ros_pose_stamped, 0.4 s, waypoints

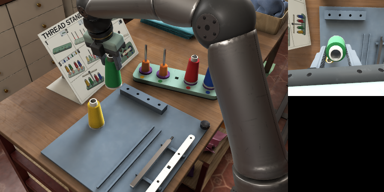R 594 -175 247, 2 -25 -97, -99 -12 1, 43. Base. Camera 103 335 762, 42 -60 -68, -81 -59 1
pose: {position: {x: 0.5937, y: -0.1750, z: 0.2474}, orientation: {x: 0.742, y: -0.658, z: 0.092, w: 0.088}}
gripper: {position: 0.0433}
base: {forward: 0.0000, left: 0.0000, turn_left: 0.000}

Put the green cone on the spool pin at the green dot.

pose: {position: {x: 0.5839, y: -0.3197, z: 0.2629}, orientation: {x: 0.765, y: -0.631, z: 0.095, w: 0.084}}
gripper: {position: 0.0333}
base: {forward: 0.0000, left: -0.0002, turn_left: 0.000}
